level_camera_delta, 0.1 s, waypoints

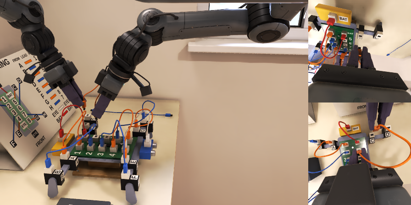R -156 347 770, -48 87 6, 11 0 99, 13. L -225 343 831, 48 87 -6, 12 0 99, 13. Base. Camera 504, 0 38 92, 100 0 0

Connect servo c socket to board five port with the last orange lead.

R500530495500500500487 L500525500499500499487 B500500500
